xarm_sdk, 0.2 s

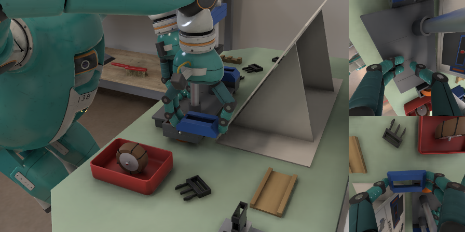R 507 -250 902, 1 2 -100, -99 17 0, 74, tips 0 -46 146, 12 45 147, -12 45 146. L 434 -76 870, 27 -14 -95, 83 -46 31, 11, tips 0 15 145, 12 -14 147, -12 -13 147. Camera 638 -818 1257, -26 82 -51, 96 27 -5
right.set_servo_cartesian([507.1, -250.0, 901.7, -179.9, 1.2, -99.9])
right.set_gripper_position(498)
right.move_thumb(0.0, -45.6, 145.6)
right.move_index(11.5, 45.5, 146.6)
right.move_middle(-11.5, 45.5, 146.5)
left.set_servo_cartesian([434.2, -76.5, 869.6, 162.2, -0.4, 61.2])
left.set_gripper_position(74)
left.move_thumb(0.0, 14.6, 145.4)
left.move_index(11.5, -13.8, 146.6)
left.move_middle(-11.5, -13.2, 146.7)

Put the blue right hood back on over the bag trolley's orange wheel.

right.set_servo_cartesian([478.8, -222.9, 900.6, -180.0, 2.1, -99.7])
right.set_gripper_position(398)
right.move_thumb(0.0, -20.3, 141.7)
right.move_index(11.5, 24.0, 144.5)
right.move_middle(-11.5, 24.0, 144.4)
left.set_servo_cartesian([434.5, -75.6, 862.6, 162.5, -0.8, 61.2])
left.set_gripper_position(129)
left.move_thumb(0.0, 14.7, 144.8)
left.move_index(11.5, -16.3, 147.8)
left.move_middle(-11.5, -26.5, 151.5)
